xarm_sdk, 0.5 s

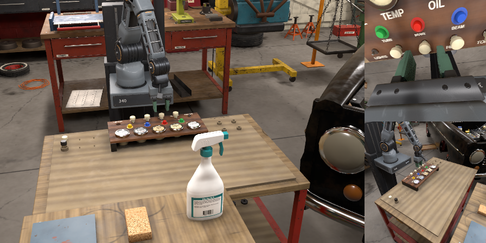R 363 114 122, 1 1 -100, 5 -100 -1, 42. Base. Camera 1925 -62 845, -88 15 -45, 17 98 0
arm.set_servo_cartesian([362.5, 113.6, 121.8, -179.6, -0.4, 2.9])
arm.set_gripper_position(381)
base.move(0.0, 0.0, 0.0)

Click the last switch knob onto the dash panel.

arm.set_servo_cartesian([374.0, -26.7, 122.1, -179.9, -0.3, 3.0])
